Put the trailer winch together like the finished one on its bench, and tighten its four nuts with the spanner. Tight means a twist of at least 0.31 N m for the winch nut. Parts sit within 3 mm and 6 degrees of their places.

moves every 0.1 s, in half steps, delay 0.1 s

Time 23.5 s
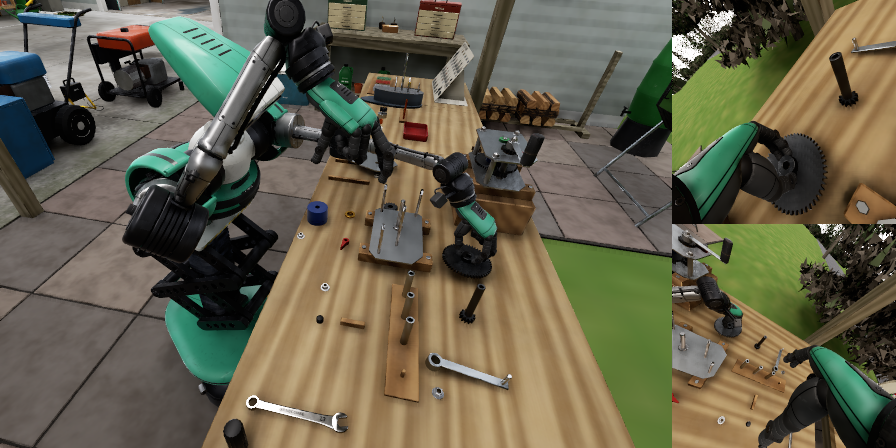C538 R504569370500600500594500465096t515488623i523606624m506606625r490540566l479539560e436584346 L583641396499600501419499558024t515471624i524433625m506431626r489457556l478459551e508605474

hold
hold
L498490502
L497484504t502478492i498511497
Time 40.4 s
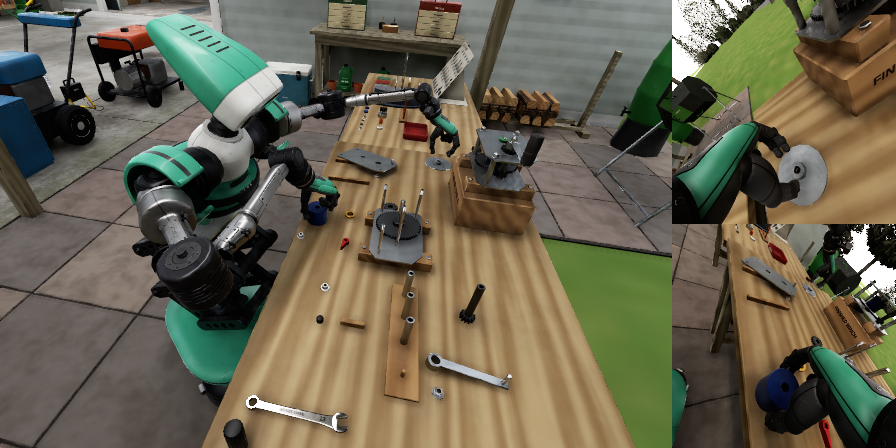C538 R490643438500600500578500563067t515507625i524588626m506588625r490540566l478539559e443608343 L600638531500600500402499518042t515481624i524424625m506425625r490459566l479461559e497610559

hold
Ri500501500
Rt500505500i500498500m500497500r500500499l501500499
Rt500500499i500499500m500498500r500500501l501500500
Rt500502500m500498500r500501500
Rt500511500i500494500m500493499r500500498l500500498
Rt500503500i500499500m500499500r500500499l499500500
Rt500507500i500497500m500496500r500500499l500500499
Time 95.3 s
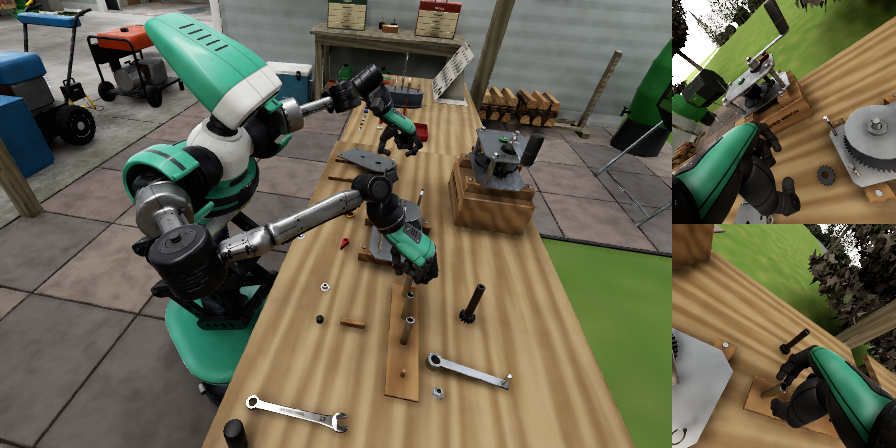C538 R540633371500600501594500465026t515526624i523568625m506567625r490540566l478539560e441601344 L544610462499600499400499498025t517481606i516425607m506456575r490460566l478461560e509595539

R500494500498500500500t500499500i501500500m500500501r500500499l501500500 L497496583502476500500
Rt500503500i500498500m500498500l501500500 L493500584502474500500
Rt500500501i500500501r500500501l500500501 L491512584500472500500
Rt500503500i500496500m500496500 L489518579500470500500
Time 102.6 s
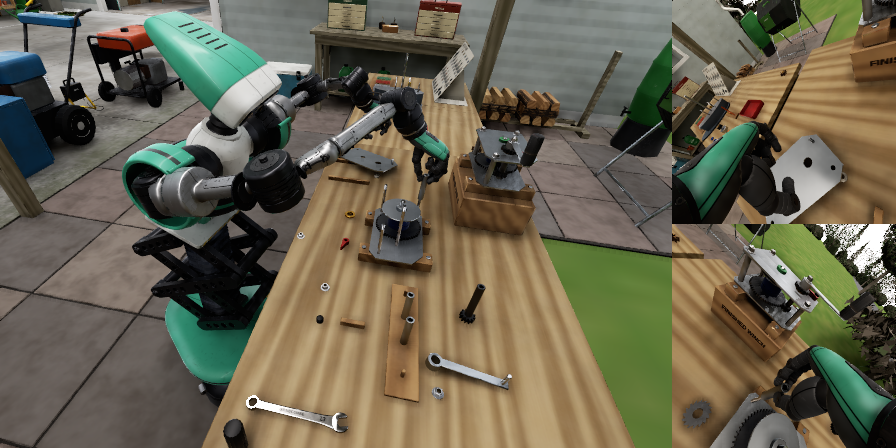C538 R558612436500600500600500498006t515536624i524557626m506558625r490543556l478542551e470588385 L536622517499600499423499436025t517481606i516425607m506456575r490460566l478461560e479601572

R498510500
R500510500
R500510500
R500510502
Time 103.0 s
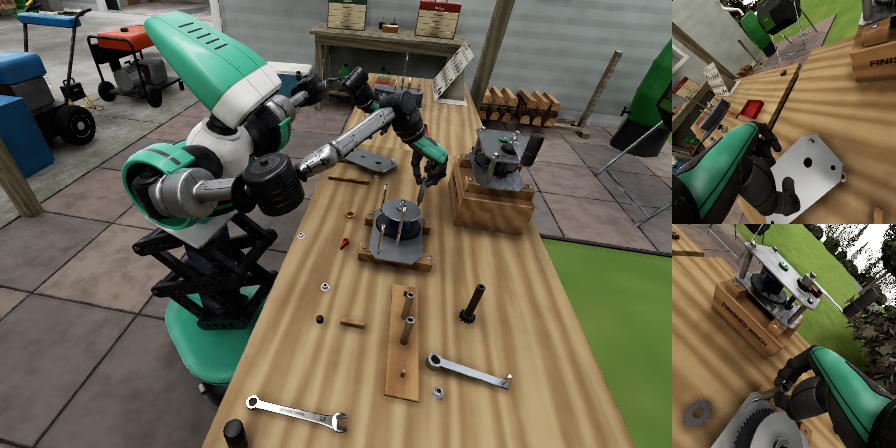C538 R558614436500600500600500498006t515536624i524557626m506558625r490543556l478542551e470589384 L536622517499600499423499436025t517481606i516425607m506456575r490460566l478461560e479601572

R498510500
R498510500
R500510500
R500510500
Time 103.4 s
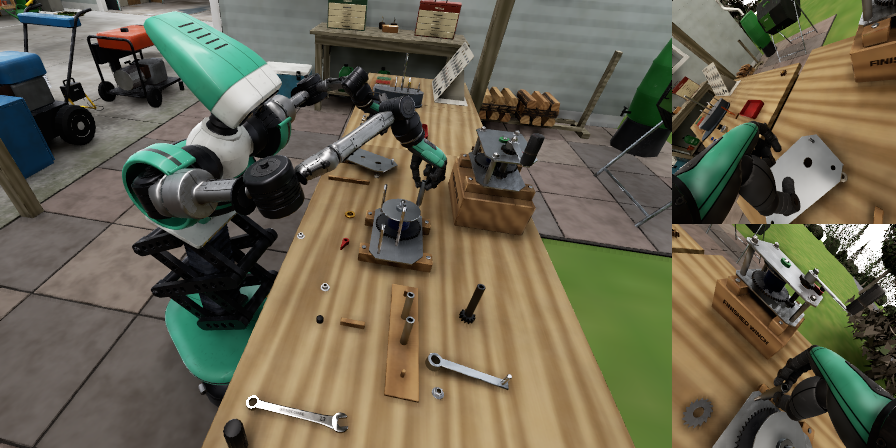C538 R558616436500600500600500499006t515536624i524557626m506558625r490543556l478542551e470590383 L536622517499600499423499436025t517481606i516425607m506456575r490460566l478461560e479601572

R500510500
R500510500
R500510500
R498510500t501513496i498491496m500494498
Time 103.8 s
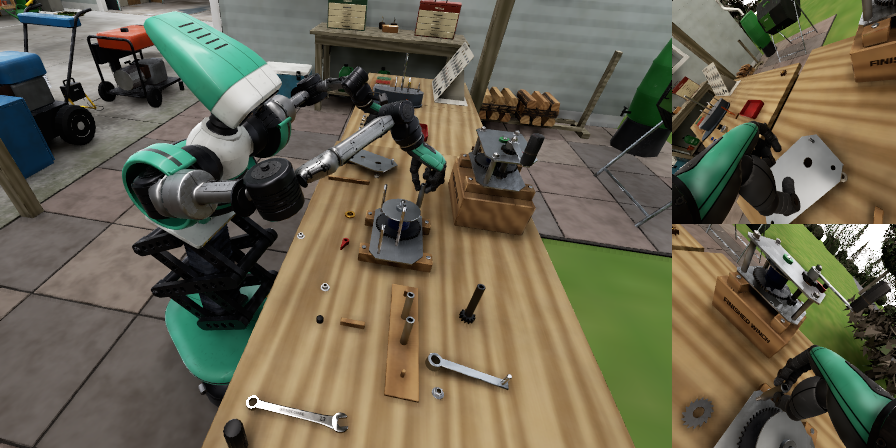C538 R558619436500600500600500498006t515536624i524557626m506558625r490543556l478542551e470591383 L536622517499600499423499436025t517481606i516425607m506456575r490460566l478461560e479601572

R498512500
R500510500
R500510500
R500510500
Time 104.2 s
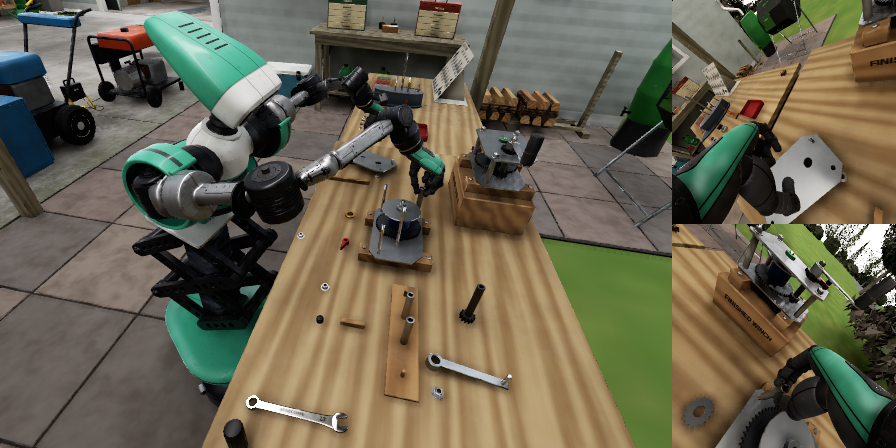C538 R558621436500600500600500498006t514536624i524556625m506558625r490543556l478542551e471592382 L536622517499600499423499436025t517481606i516425607m506456575r490460566l478461560e479601572

R498512500
R498510500
R500510502
R500510500
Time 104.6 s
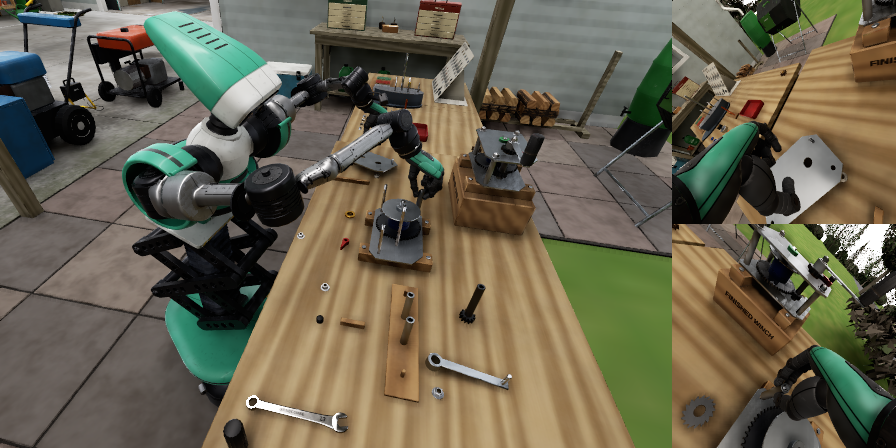C538 R558623436500600500600500498006t514536624i524556625m506558625r490543556l478542551e471593381 L536622517499600499423499436025t517481606i516425607m506456575r490460566l478461560e479601572

R500510500
R500510500
R500510502
R498512502
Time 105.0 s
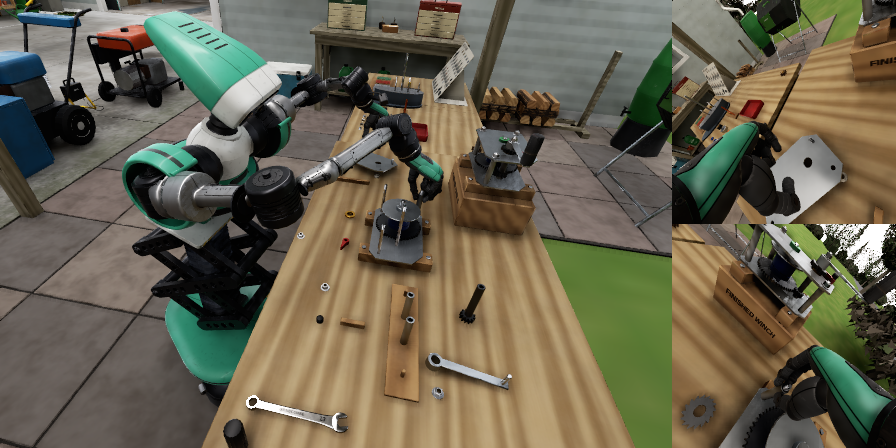C538 R558626436500600500600500498006t514536624i524556625m506558625r490543556l478542551e471594381 L536622517499600499423499436025t517481606i516425607m506456575r490460566l478461560e479601572

R498510500
R500498500
R500498500
hold
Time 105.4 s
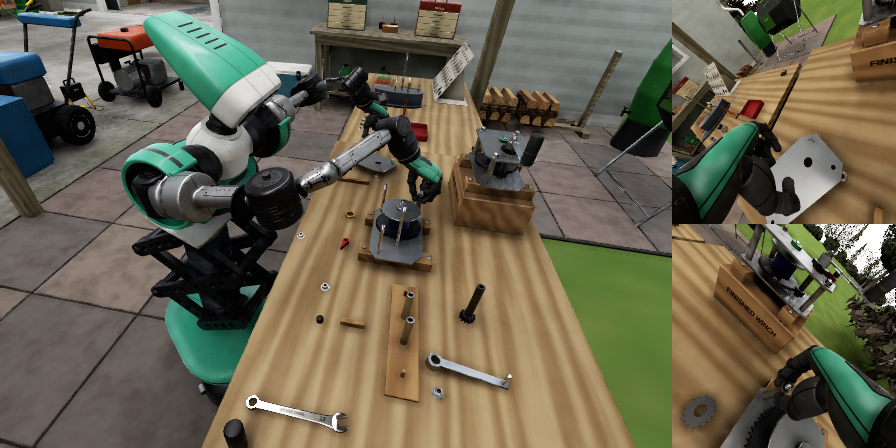C538 R558627436500600500600500498006t514536624i524556625m506558625r490543556l478542551e471594381 L536622517499600499423499436025t517481606i516425607m506456575r490460566l478461560e479601572

hold
hold
hold
Rt502512496i498493498
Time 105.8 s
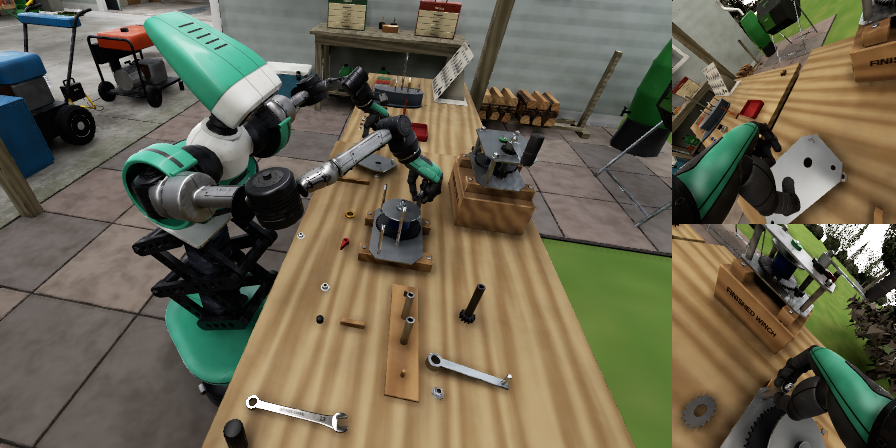C538 R558627436500600500600500498006t514536624i524556625m506558625r490543556l478542551e471594381 L536622517499600499423499436025t517481606i516425607m506456575r490460566l478461560e479601572

Rt501505499i499497499m500498499
Rt500499500i500500499m500501500
Rt500499500i500501500
Rt500498500i500502500m500502500
Rt500498500i500502500m500502500
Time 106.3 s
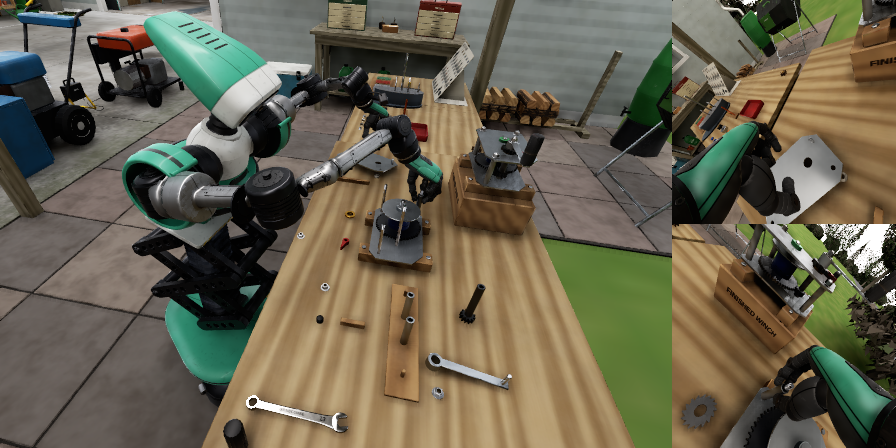C538 R558627436500600500600500498009t514534624i524558625m506559626r490543556l478542551e471594381 L536622517499600499423499436025t517481606i516425607m506456575r490460566l478461560e479601572

Rt500496500i500504500m500505500
Rt500492500i500509500m500509500r500499502l500499501
Rt501493500m500507500r500498506l501498505
Rr500499504l501499504
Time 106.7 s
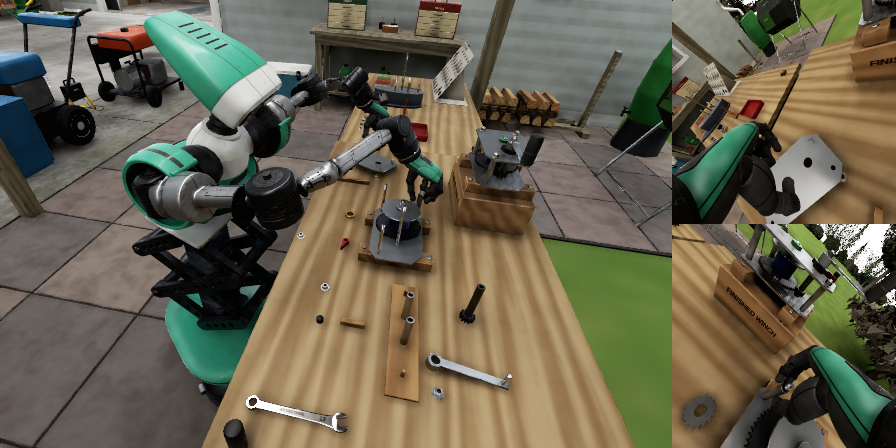C538 R558627436500600500600500498022t514528624i524565625m506566626r490542557l478541552e471594381 L536622517499600499423499436025t517481606i516425607m506456575r490460566l478461560e479601572

Rr500499506l500499503
Rr500499505l501498503
hold
Rl501500502
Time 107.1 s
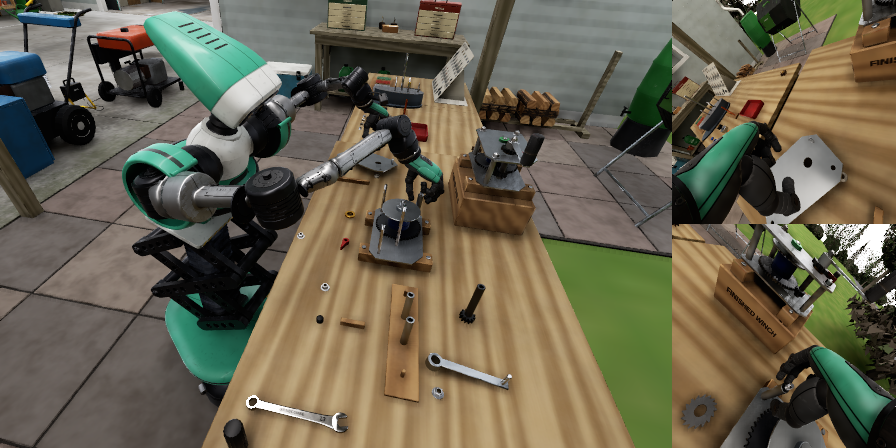C538 R558627436500600500600500498028t515525624i524568625m506568626r490540564l479538557e471594381 L536622517499600499423499436025t517481606i516425607m506456575r490460566l478461560e479601572

Rr500500501
Rl500501501
Rl500500501
Rl500500501
R498494500
R498488500
R498474500
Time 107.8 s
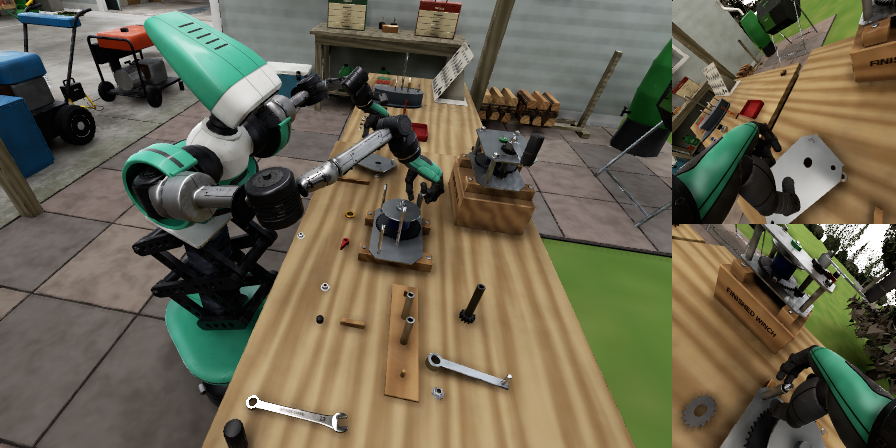C538 R558626436500600500600500498028t515525624i524568625m506568626r490540566l479539559e471594381 L536622517499600499423499436025t517481606i516425607m506456575r490460566l478461560e479601572

R500462500
R500446498
R499436494
R498440475500506500500
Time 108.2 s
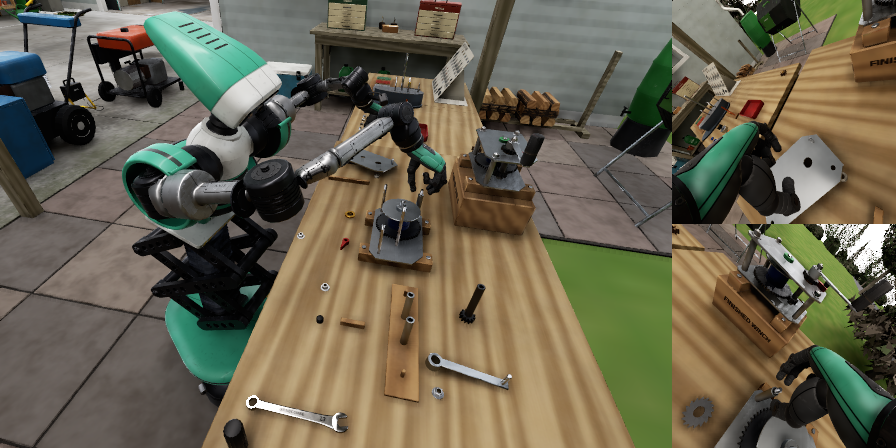C538 R558617436500600500600500499028t515525624i524568625m506568626r490540566l479539559e470591382 L536622517499600499423499436025t517481606i516425607m506456575r490460566l478461560e479601572

R500454455500512500500
R500464435500518500500
R499468427500518500500
R496474424500518500500
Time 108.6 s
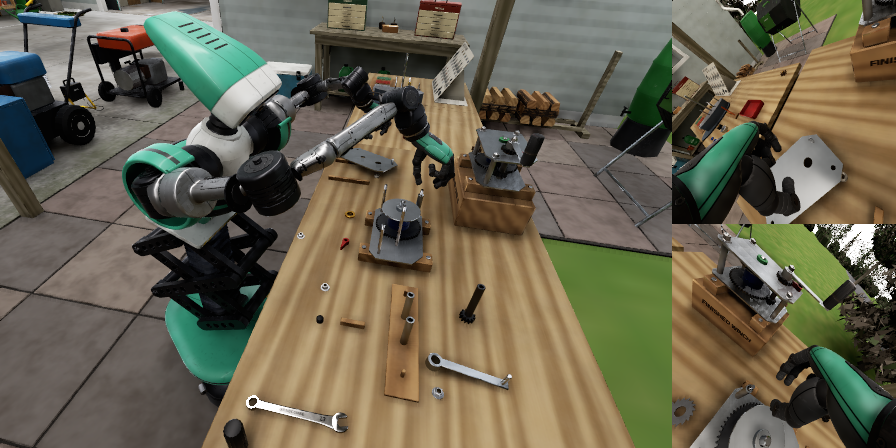C538 R558607424500600500599500488028t515525624i524568625m506568626r490540566l479539559e468586380 L536622516499600499423499436025t517481606i516425607m506456575r490460566l478461560e479601572

R493480426500516500500
R485486424500514500500
R480494423500510500500
R476498422500508500500
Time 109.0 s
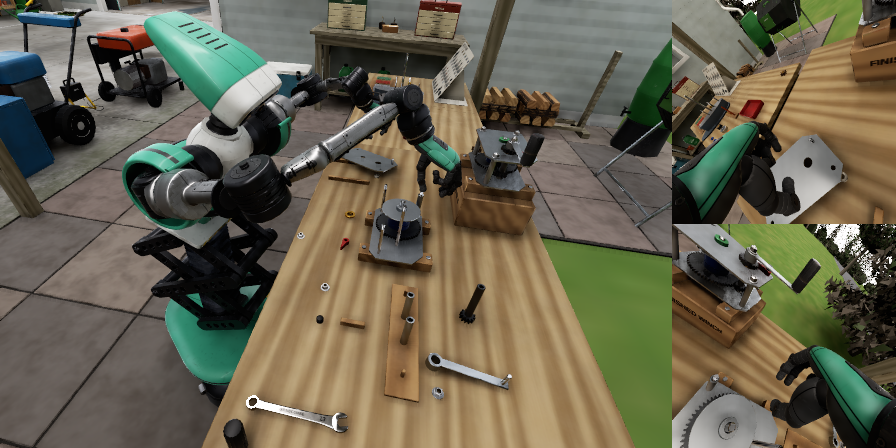C538 R556604410500600500598500479028t515525624i524568625m506568626r490540566l479539559e465585374 L536622517499600499423499436025t517481606i516425607m506456575r490460566l478461560e479601572

R475500424500508500500
R475500424500508502500
R475500424500508502500
R477498425500508500500
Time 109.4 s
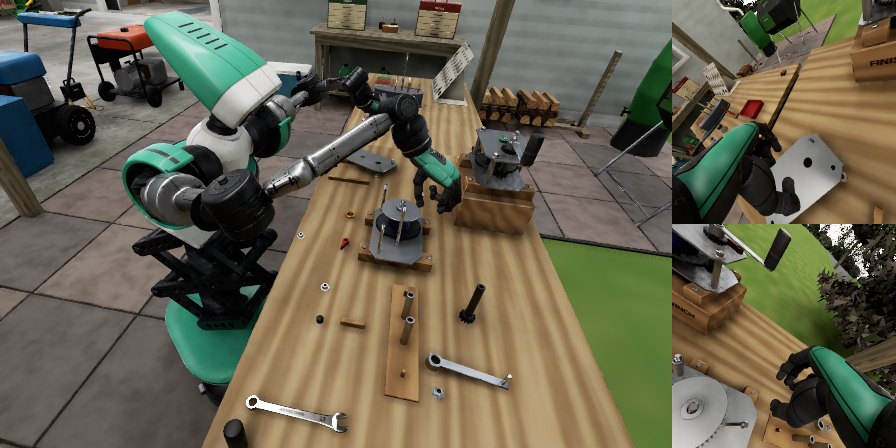C538 R551605394500600500596500473028t515525624i524568625m506568626r490540566l479539559e458586363 L536622517499600499423499436025t517481606i516425607m506456575r490460566l478461560e479601572

R477498427500508500500
R477498427500508500500
R475500426500508500500
R475510428500508500500
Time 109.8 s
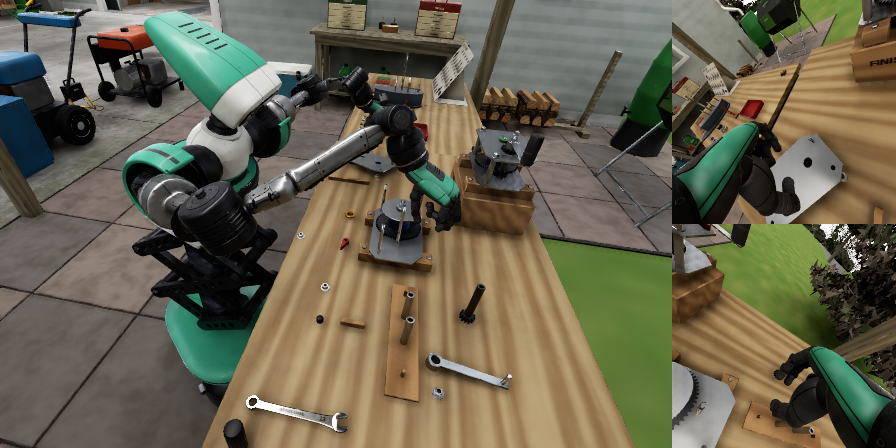C538 R546605377500600501594500467028t515525624i524568625m506568626r490540566l479539559e450588353 L536622517499600499423499436025t517481606i516425607m506456575r490460566l478461560e479601572

R476524433
R477540439500502502500
R478548441
R478552445
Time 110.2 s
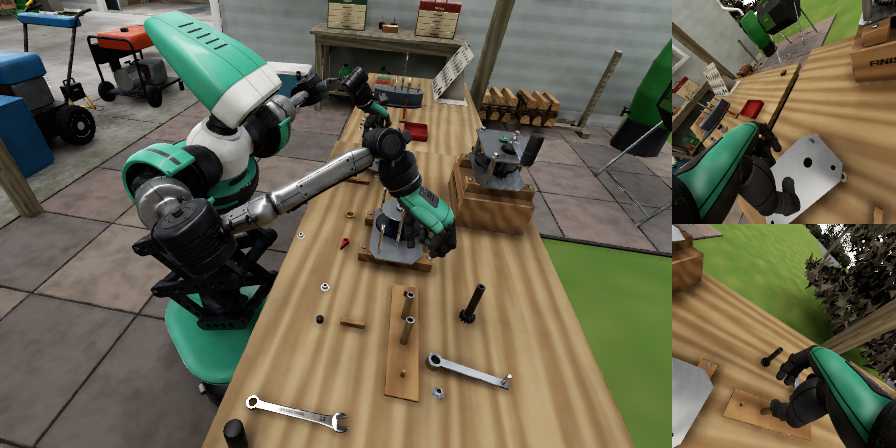C538 R542610366500600501594500465028t515525624i524568625m506568626r490540566l479539559e445592348 L536622517499600499423499436025t517481606i516425607m506456575r490460566l478461560e479601572

R479554449
R483560462
R490564478
R498560491
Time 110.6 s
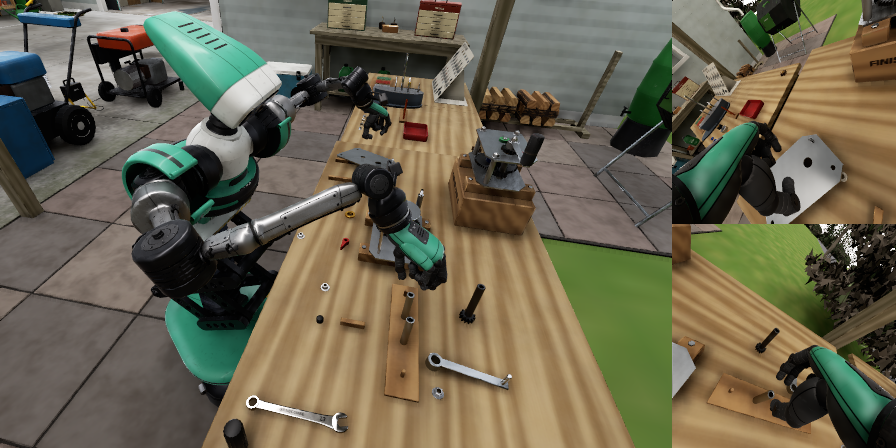C538 R538622356500600500594501465028t515525624i524568625m506568626r490540566l479539559e437598342 L536622516499600499423499436025t517481606i516425607m506456575r490460566l478461560e479601572

R500550498
R500536500
R500524500
R500510500
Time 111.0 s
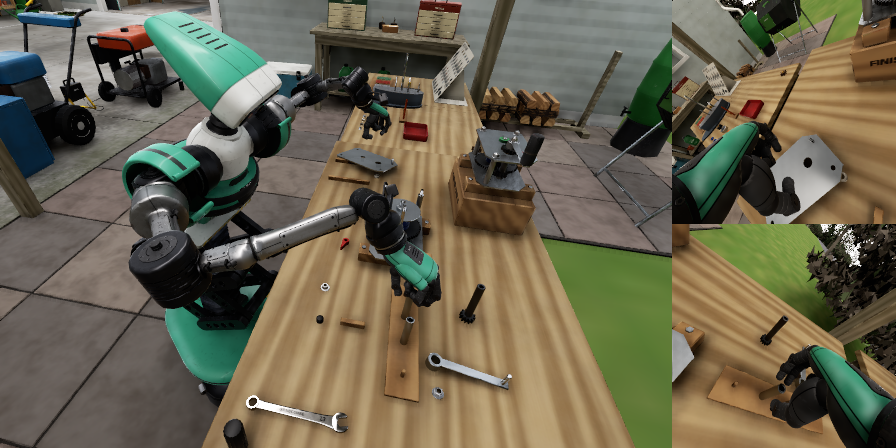C538 R538632356500600500594501465028t515525624i524568625m506568626r490540566l479539559e435602340 L536622516499600499423499436025t517481606i516425607m506456575r490460566l478461560e479601572

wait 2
Rt500501500
hold
Rt500502500i500499500m500498500
Rt500503499m500498499
Rt500507499i500497500m500496499r500500499l500501499
Rt500501500i500498500m500499500r500500501l500500501
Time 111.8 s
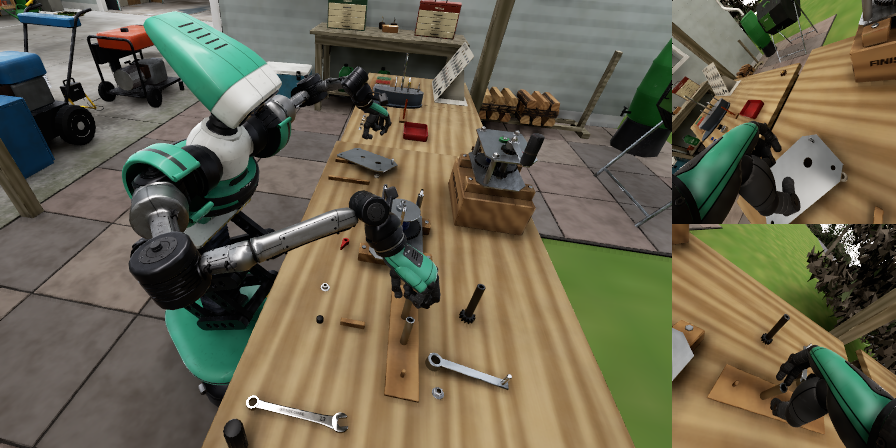C538 R538633356499600500594501465025t515527624i524567625m506567625r490540566l479539559e435603340 L536622517499600499423499436025t517481606i516425607m506456575r490460566l478461560e479601572

Rt500503500m500498500r501500500l501500500
Rt500498500m500500501r500500501l500500501
Rt500499500i500499500m500499500
Rt500501500
Rt500506499i500498500m500497499r500500498l500500498
Rt500501500m500498500r500500499l501500500
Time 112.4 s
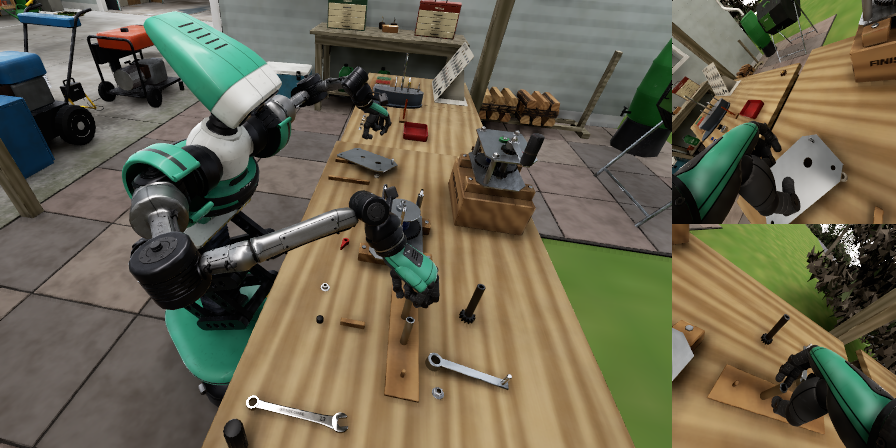C538 R538633356499600500594501465017t515532624i524564625m506564625r490540566l479539559e435603340 L536622517499600499423499436025t517481606i516425607m506456575r490460566l478461560e479601572

Rt500502500i500498500m500498500l501500500
Rt500497501i500500501m500500501r500500501l500500501
Rt500501500i500499500m500499500
Rt500499501
Rt500501500i500498500
Rt501506498i499496499m500496499r500500498l500500499
Rt500503500i500497500m500497500r500499500l501500500
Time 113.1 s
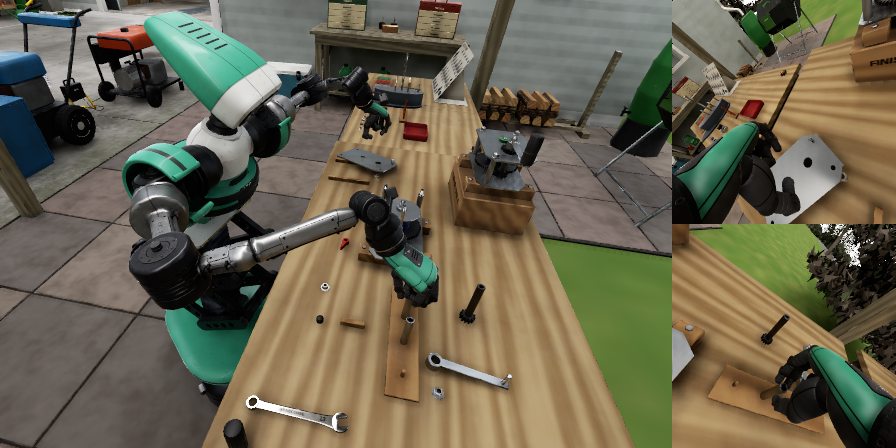C538 R538633356499600500594501465012t515533624i523561625m506561625r490540566l479539560e435603340 L536622517499600499423499436025t517481606i516425607m506456575r490460566l478461560e479601572

Rt500501500i500499500m501500500r500500501
Rt500505499i500498499m500499499r500500499l500500499
Rt501511496i499495498m500496498r500500497l500500497
Rt501512496r500500497
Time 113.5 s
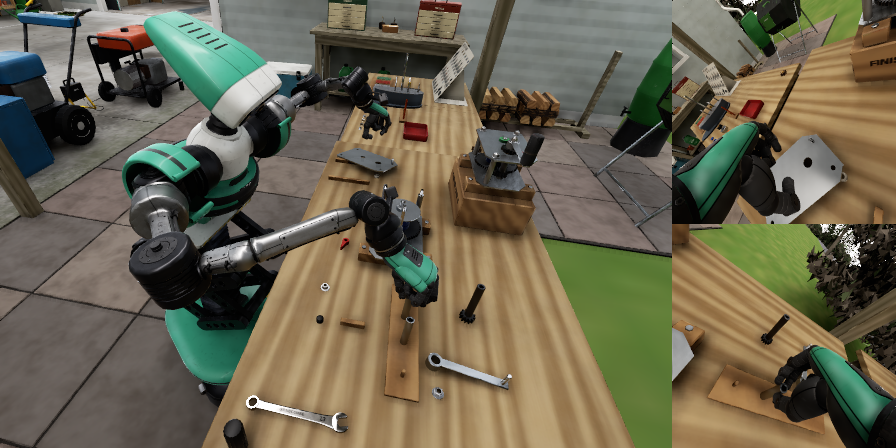C538 R538633356499600500594501465009t515536624i524559625m506560625r490540565l479539559e435603340 L536622517499600499423499436025t517481606i516425607m506456575r490460566l478461560e479601572

Ri499494498m500494498r500500497l501500497
Rr500500497
Rl501501498
Ri499494498r500500497l500500498
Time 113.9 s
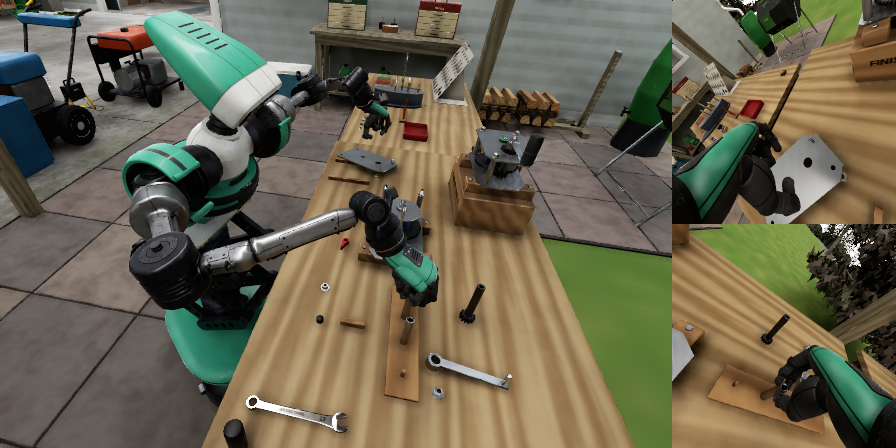C538 R538633356499600500594501465007t516537623i524559625m506559625r490540561l479539555e435603340 L536622517499600499423499436025t517481606i516425607m506456575r490460566l478461560e479601572

Rl500500498
hold
Rr500501498l500501498
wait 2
R498494500r500501499l500501499
R498486500
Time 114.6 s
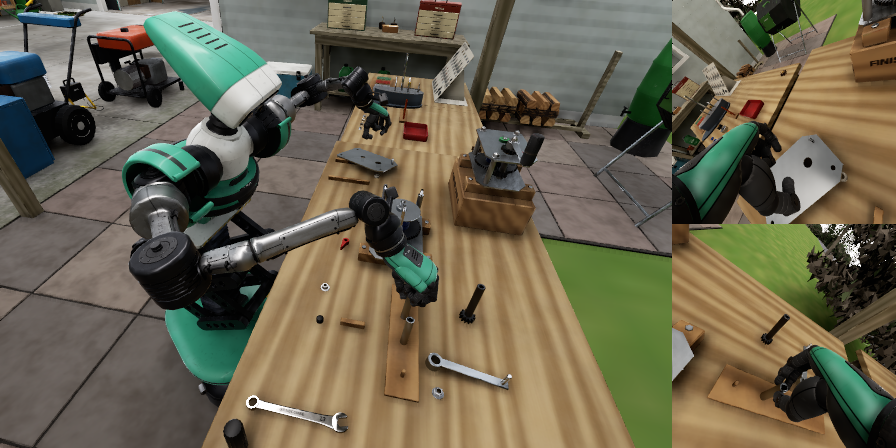C538 R538633356499600500594501465007t516537623i524559625m506559625r490541557l479541552e435603340 L536622516499600499423499436025t517481606i516425607m506456575r490460566l478461560e479601572

R500472500
R500460500r499501499l500501500
R497444508
R491434517
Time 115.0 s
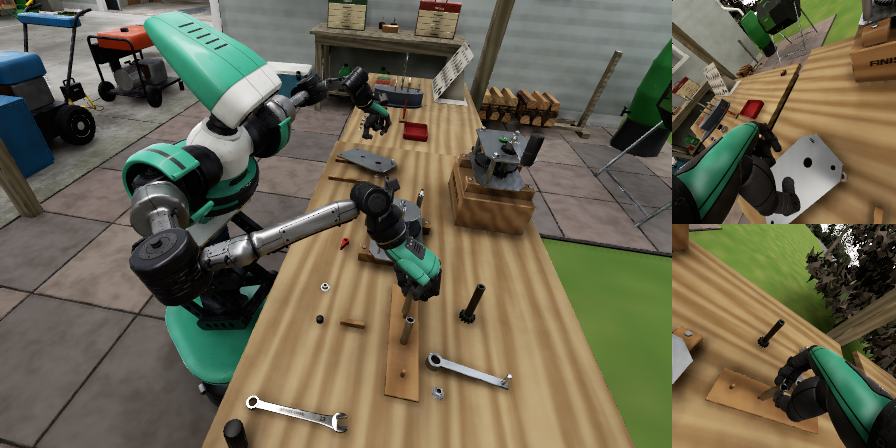C538 R538625356499600501594501465007t516537623i524559625m506559625r490542556l478542551e436600341 L536622516499600499423499436025t517481606i516425607m506456575r490460566l478461560e479601572

R483430525
R475432534
R470434541
R469438545
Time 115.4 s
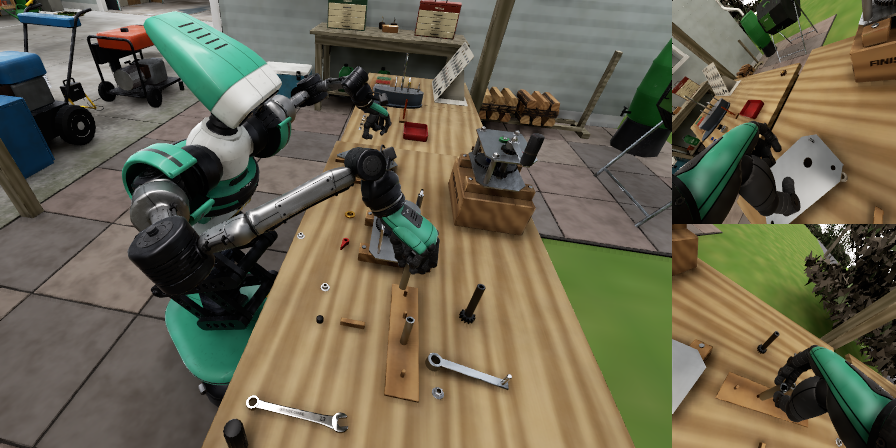C538 R533611362500600500594500465007t516537623i524559625m506559625r490542556l478542551e437595342 L536622516499600499423499436025t517481606i516425607m506456575r490460566l478461560e479601572

R473444548e500468510
R478454555500498500500 Le500500500
R482468564500494500500e508476512
R487494573500490502500 Le504514499
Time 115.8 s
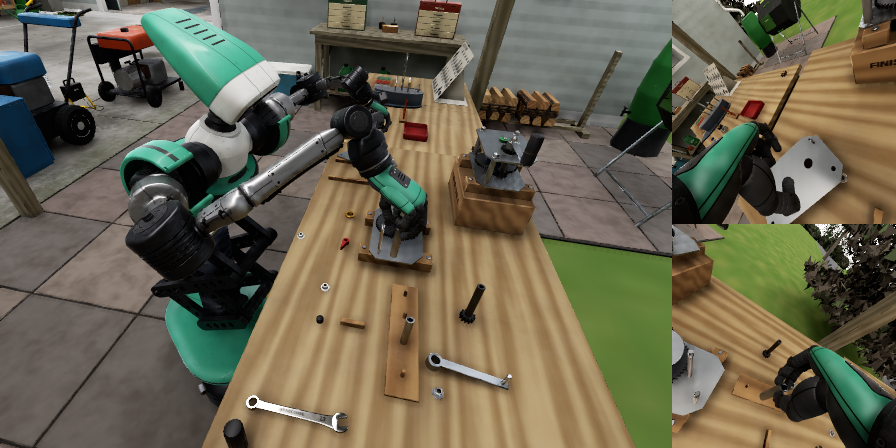C538 R528603374499600500594501466007t516537623i524559625m506559625r490542556l478542551e438591344 L535622517499600499423499436025t517481606i516425607m506456575r490460566l478461560e479601573

R494484578500490500500e515478517
R491502582500490502500
R491490582500490500500
R489496581500490500500
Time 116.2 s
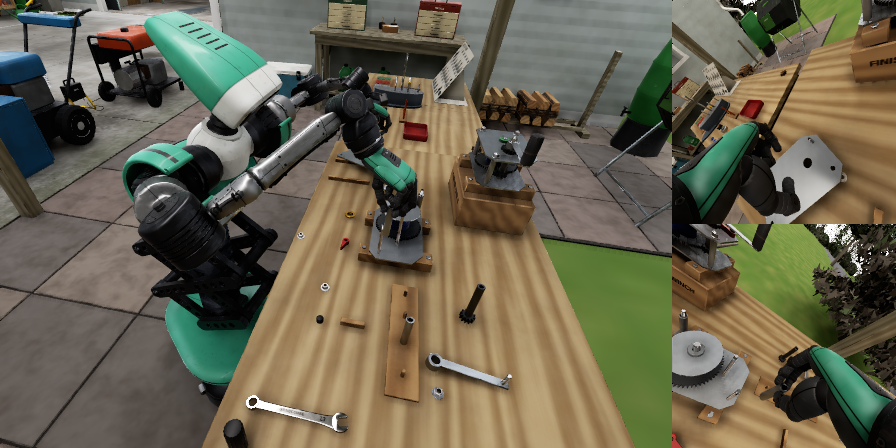C538 R527601390500600500596500473007t516537623i524559625m506559625r490542556l478542551e442587348 L536622516499600499423499436025t517481606i516425607m506456575r490460566l478461560e479601572

R491496580502490500500
R493496580502488500500
R500496579
R506496580500494500500
